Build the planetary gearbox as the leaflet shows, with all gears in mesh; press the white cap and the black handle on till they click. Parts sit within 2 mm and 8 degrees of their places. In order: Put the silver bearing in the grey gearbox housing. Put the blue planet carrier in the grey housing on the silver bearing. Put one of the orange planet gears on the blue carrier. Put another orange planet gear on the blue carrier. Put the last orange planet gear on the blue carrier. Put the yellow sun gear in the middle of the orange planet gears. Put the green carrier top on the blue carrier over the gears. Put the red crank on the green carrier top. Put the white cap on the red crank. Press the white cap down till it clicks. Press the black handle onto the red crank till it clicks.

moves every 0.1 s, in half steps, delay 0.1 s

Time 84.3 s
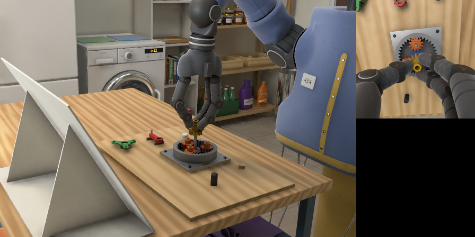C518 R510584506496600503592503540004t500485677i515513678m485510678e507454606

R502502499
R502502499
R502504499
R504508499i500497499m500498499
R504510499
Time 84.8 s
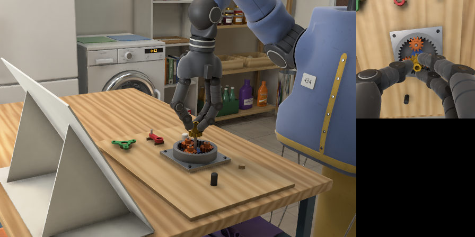C518 R510585506496600503592503540004t500485677i515512678m485510678e506454606

R503510500
R502510499
R502508499i500498499
R502508499
R503508500
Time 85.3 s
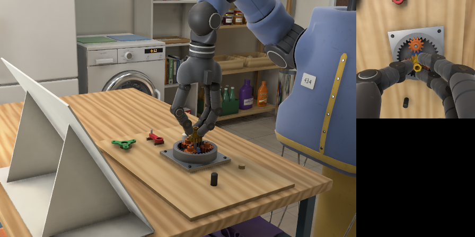C518 R510588506496600503592503540004t500485677i515512678m485511678e505456605

R504510499
R504510499
R503508500
R503506500
R503504500
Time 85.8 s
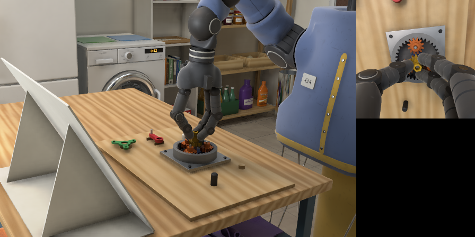C518 R510591506496600503592503540004t500485677i515513678m485511678e503458604

R502504499
R502504499
R504506499
R504508499
R502508499
